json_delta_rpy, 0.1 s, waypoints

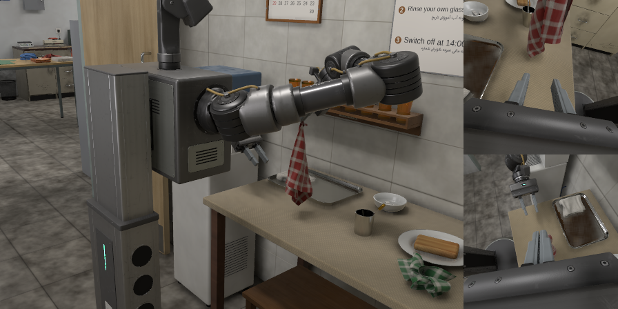R 464 -133 358, 18 70 -70, 98 -13 12, 1. L 467 56 157, 0 -82 -57, -100 1 -1, 40. Base. Camera -636 -1086 689, 61 73 -31, 77 -64 2

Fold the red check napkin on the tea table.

{"right": {"position": {"x": 0.2, "y": -0.7, "z": 0.1}, "grip": 0.00}, "left": {"rotation": {"roll": 0.7, "pitch": 0.0, "yaw": 0.0}}, "base": {"forward": 0.0, "left": 0.0, "turn_left": 0.1}}
